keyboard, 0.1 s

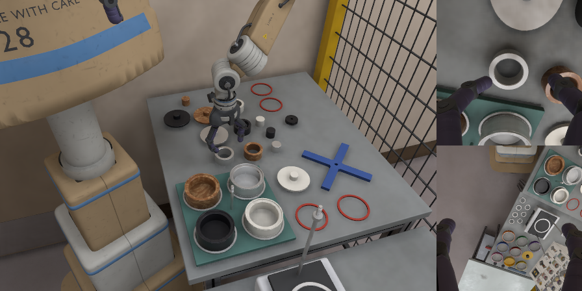R -179 155 342, 0 100 0, 78 0 63, 126, tips 0 -74 146, 0 74 147. L 14 681 719, 0 100 0, 85 0 53, 68, tips 0 56 146, 0 -29 147. Base. Camera 740, -1 69 72, 100 1 0

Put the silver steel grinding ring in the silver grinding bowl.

L> x4 index 0 1 0
